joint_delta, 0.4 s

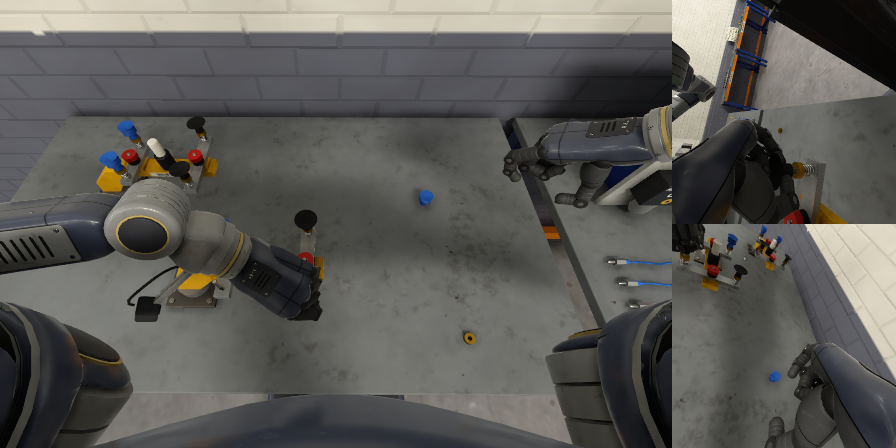R joints 90 77 -63 111 108 -89 -32, 361 -302 238, 0 0 -100, 58 82 0, 33, tips 16 14 109, 15 80 110, 6 43 74, -10 40 66, -22 39 60. L joints 63 89 -102 138 108 -43 -77, 233 48 149, 31 -32 -90, 65 76 -5, 5, tips 18 -32 107, 19 -59 108, 7 -45 63, -11 -43 57, -22 -42 52. Torso joints 610. Base. Head 0 60. Camera 99 -1 594, 50 0 -87, 0 -100 0

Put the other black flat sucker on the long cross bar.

R500498498500498501499501t499500501i500500500m500500500r500500500l500500499 L490504491496495512502495t500497498i500505498m500500500r500500500l500500500 T501
